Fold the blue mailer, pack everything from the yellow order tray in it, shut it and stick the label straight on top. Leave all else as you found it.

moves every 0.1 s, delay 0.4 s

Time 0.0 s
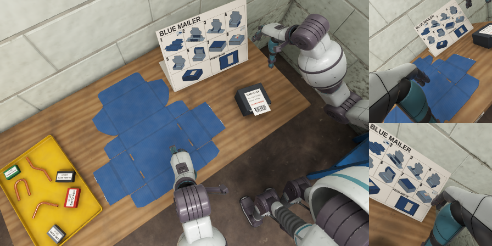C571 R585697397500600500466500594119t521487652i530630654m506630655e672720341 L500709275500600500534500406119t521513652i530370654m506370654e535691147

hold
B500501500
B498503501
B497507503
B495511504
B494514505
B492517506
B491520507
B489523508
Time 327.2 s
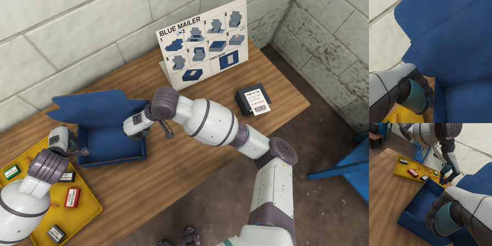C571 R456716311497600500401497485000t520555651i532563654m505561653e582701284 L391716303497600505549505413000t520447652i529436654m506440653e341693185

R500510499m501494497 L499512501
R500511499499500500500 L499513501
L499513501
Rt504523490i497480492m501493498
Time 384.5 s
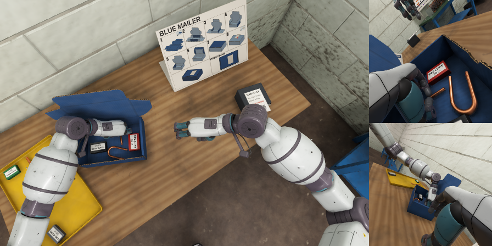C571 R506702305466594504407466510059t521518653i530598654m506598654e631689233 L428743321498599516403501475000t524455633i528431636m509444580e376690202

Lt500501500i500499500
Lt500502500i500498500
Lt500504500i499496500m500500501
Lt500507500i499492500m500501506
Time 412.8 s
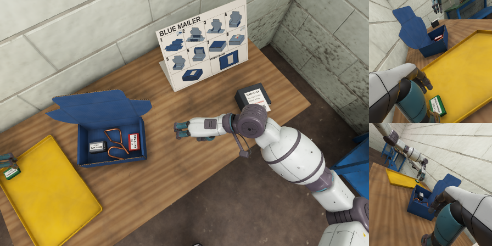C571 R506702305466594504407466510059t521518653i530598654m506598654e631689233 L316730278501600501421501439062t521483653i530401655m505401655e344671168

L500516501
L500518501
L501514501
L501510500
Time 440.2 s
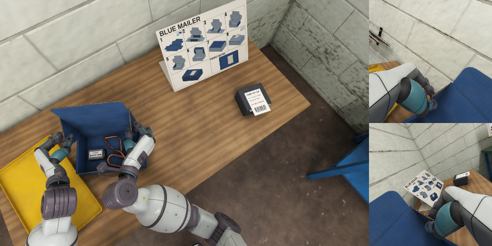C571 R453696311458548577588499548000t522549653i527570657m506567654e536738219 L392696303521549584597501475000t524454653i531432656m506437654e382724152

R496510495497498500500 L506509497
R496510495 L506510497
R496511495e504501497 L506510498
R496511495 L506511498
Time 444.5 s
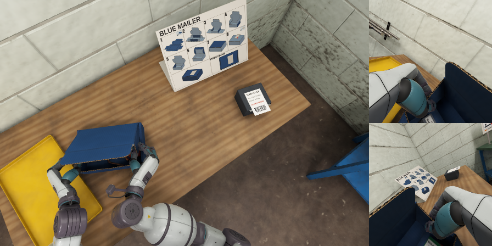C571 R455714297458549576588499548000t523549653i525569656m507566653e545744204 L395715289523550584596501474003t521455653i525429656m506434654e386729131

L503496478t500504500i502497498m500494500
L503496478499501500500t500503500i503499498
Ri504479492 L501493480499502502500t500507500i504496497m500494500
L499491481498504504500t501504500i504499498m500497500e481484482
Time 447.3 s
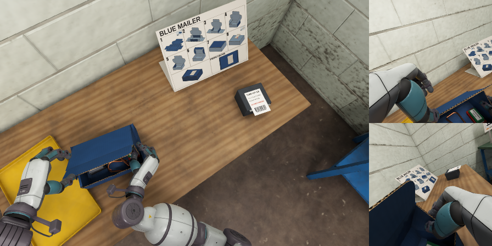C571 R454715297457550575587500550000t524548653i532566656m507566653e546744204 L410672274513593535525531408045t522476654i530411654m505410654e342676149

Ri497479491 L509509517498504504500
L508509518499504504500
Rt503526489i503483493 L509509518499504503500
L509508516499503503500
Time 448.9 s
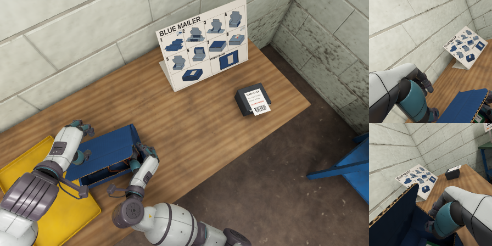C571 R454715297457550575587500550000t523548653i529566656m507566653e546744204 L422675292500597525499525403042t522473653i530411654m505410654e349675176

Ri501482493 L503506491499499500500
Ri503484494 L502506494
L501507495
Rt502527488i500481492 L501506496500500500500
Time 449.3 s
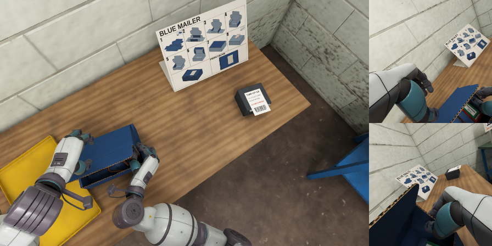C571 R454715297457550575587500550000t523548653i526566655m507566653e546744204 L423675283498597523506524403042t522473653i530411654m505410654e348675172

L501506497501500500500
L501506498
L501507498501500500500
L501507498t500501501
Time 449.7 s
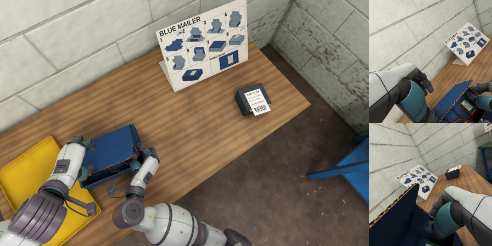C571 R454715297457550575587500550000t524549653i528566656m507566653e546744203 L424678280498597523507523403042t522473653i530411654m505410654e348677170

L502507497501500500500t500502501
L502507497
L501507497501500501500
Ri501482493 Lt500504501
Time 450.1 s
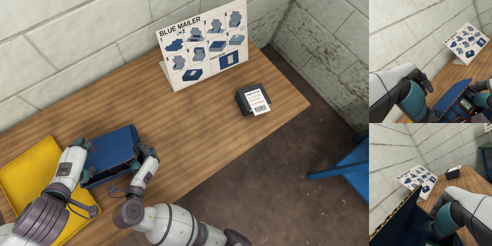C571 R454715297457550575587500550000t524548653i528566655m507566653e546744203 L424680279498597524507524403041t521472653i530411654m505410654e348678168

hold
Lt500505501
Lt500506501
R501499500501500500500 L500503499t500508500i500498500m500499500
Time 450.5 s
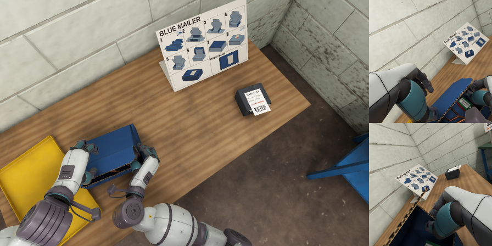C571 R454715297457550575587500550000t523548653i527566655m507566653e546744203 L425682278498597526507526404040t521471653i530411654m505410654e348679167

R501499500504500501500e507500502 L500506498501498500500
R501499499507500503500 L501509497501496500500t499508500
R501500499508500504500 L501511497501495500500t499509500i500498500m500498500
R500500499508500504500 L502511498502496500500t500508500i500498500m500497500
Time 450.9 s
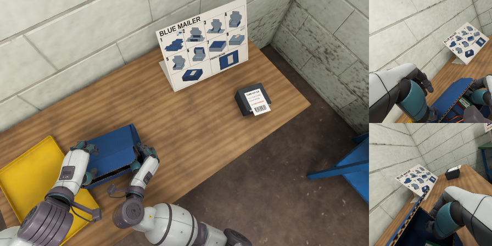C571 R454715297457550575587500550000t523549653i528566656m507566654e546744203 L425682278498597526507526404040t522471653i530411654m505410654e348679167

R500500499509500504500 L501511498503497501500t500508500i500498500
R501500499509500504500 L499512498504497501500t500507501i500498500m500498500e501506492
R501501499508499504500 L499513499504497501500t499505501
R501501500508499504500e512498502 L499513499504498501500t499503501
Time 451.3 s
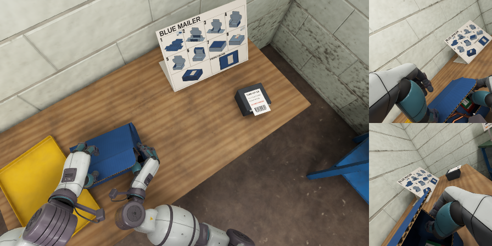C571 R454715297456542579587498550000t523549653i528566656m507566654e550744203 L425685277497596526511526404047t521476653i530409654m505409654e349682166

R501501500509500504500 L499512500504498501500t498501500
R500501500508500504500 L499512500505497501500t498499500
R500501500505500502500 L499513501505498501500t497498500
R500500500 L498511502505498502500t497497500
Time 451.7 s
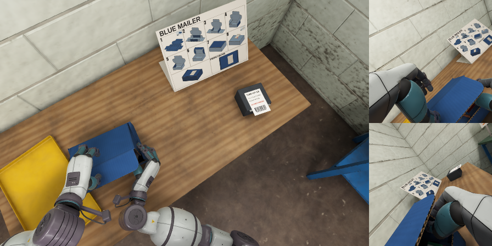C571 R454715296453528584587496549000t523549653i527566656m507566653e555744202 L425689276495595531516531406057t523483654i530406654m505406654e350685163

L497511502506498502500
L498511501506499502500t498499500
hold
L499506501t500502500
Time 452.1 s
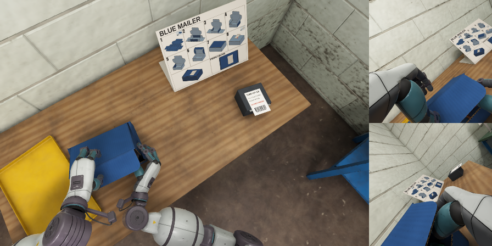C571 R455715297453519586587494549000t523548653i527566656m507566653e557744202 L425692277493593536518537409055t521481654i530406654m505406654e351689160

Lt501503500
Rt505528488m500496499 Lt501504501
Lt502505501
hold
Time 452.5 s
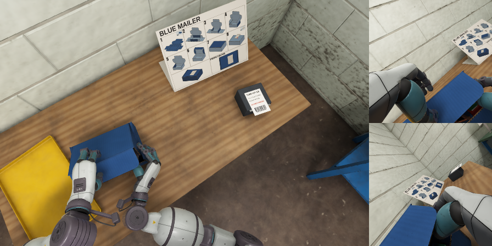C571 R455715297453518586587494549000t523548653i527566656m507566653e557744202 L425695277491591541519542411050t519476653i530406654m505406654e351691157

R500498499 Lt502505501
Lt503505500
hold
Lt503505500
hold
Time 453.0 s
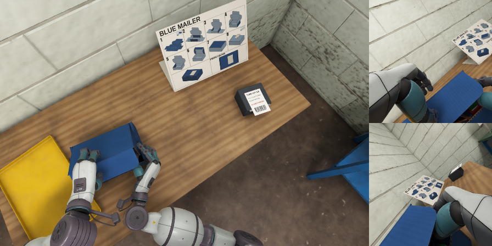C571 R454715297453518586587494549000t523549653i527566656m507566653e557744202 L425695277491591541519542411050t520477653i530406654m505406654e352691157

hold
R501500500501499501500 L500503501502499500500t502502501
R501503500 L501505502503499500500
R502505501502500502500 L502507503503499500500t502500501
R502504501503500502500 L501508503504499501500
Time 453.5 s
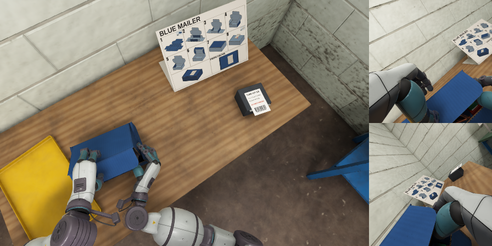C571 R454715296453518586587494549000t523549653i527566656m506566653e557744202 L424695277491591541519542411054t521480653i530406654m505406654e351691157

R501504501 L501508502504500501500
R502505501502500501500 L501507502504500501500t502500500
R502504500502500501500t505529487 L501505502503499500500t501500500
hold
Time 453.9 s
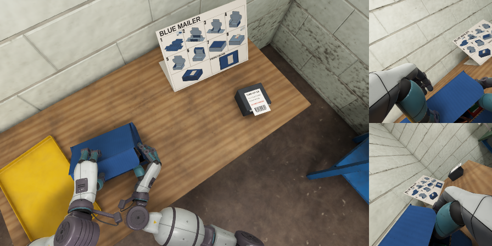C571 R455716297453516587587495549000t523549653i527566656m506566653e558744202 L425696278490590543520545413054t522480654i530406654m505406654e352692157

Lt501499500
Lt501499500
Rt505527488i501482493 Lt500499500
Rt502513495i501491497m500498499 L499502501
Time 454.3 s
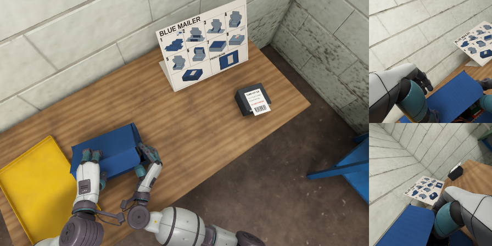C571 R455718297453514587587494548000t523549653i527567656m506566653e559743201 L425698278489588547520548415053t522480654i530406654m505406654e354695155

Rt500499500i499500500m500499500
R501500500i500501500m500501500 Lt500498499
hold
R500501501t500500499i500501500m500502500
Ri500502500m500502500
Rt500496499i499508500m500506500
Rt499495500i501506499m500508501
Ri502504499m499509502
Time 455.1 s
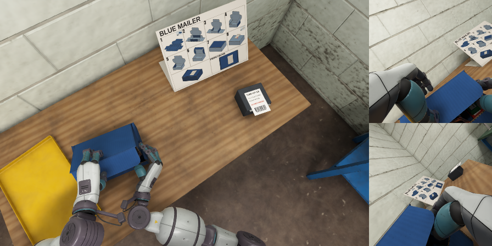C571 R456718297452513587587494549001t523546653i527568656m506567653e560743201 L426698278489588547520548415053t522479653i530406654m505406654e354695155

Rt499498501m499504501
Rt499496501i502504500m500504501
Lt499498501
hold
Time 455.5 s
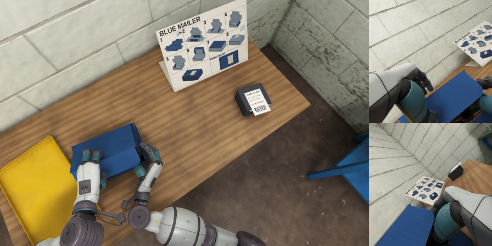C571 R456718297452513587587494549009t523543652i527574656m506572653e560743201 L426698278489588547520548415052t522479653i530406654m505406654e354695155

Rt500501500i500500499m500499500
R502501497t500497500i500502500m500502500
R505501492t500501500i500500499m500499500e508500498
R507501487t500497500i500503500m500503500
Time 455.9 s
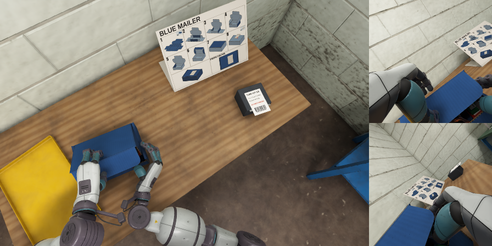C571 R456718297452513587587494549018t522539653i530577655m506578655e560743201 L426698278489588547520548415052t522479653i530406654m505406654e354695155

R509500483t500500499i499500500m500499500
R511500482t500497500i500503501m500503500
R512501483501499500500i500502500 Lt500498499
R515499489500498499500e522497496
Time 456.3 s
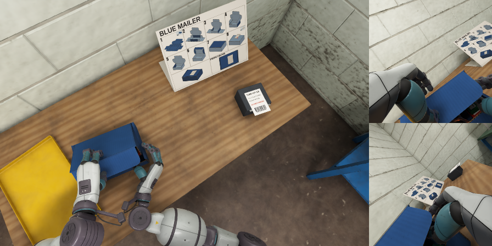C571 R457718295452513587587494549020t522538653i530578654m506579655e562743200 L426698278489588547520548415052t521478654i530406654m505406654e354695155

R519498495499497499500t500501500i500499500m500499500 Lt500499499
R520495503499495498500t500503500i500498500
R517494511499492495500t500507498i500495499m500498499
R511495512499492495500t500502500i500499500m500499500e529488516
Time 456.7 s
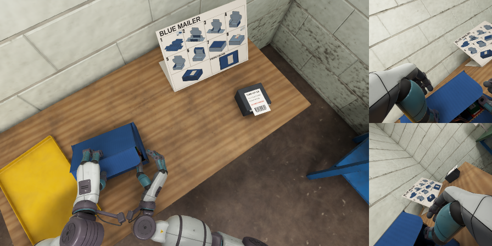C571 R461718288452513587587494549024t521536653i530581655m506581655e567744196 L425698278489588547520548415051t521478654i530406654m505406654e354695155

Rt500498500
hold
Ri500501500 Lt500499500
hold
